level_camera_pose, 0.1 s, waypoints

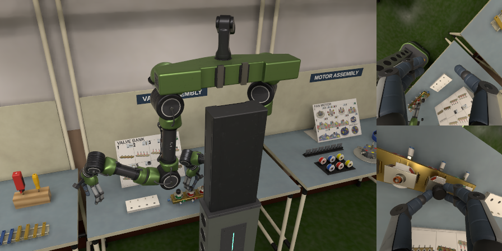R 9 1215 1454, -12 99 -11, -70 -16 -69, 19, tips 0 -20 144, 12 16 146, -12 16 146. L -446 974 1099, 0 100 0, -79 0 61, 60, tips 0 39 145, 12 -38 146, -12 -38 147. Base. Camera 2111, 0 48 88, 100 0 0
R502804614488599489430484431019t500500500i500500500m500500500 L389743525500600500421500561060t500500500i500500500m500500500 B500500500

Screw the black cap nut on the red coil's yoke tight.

R503804614484599497403484481005t500512496i500492497m500491497 L389743525500600500422500562059i500501500
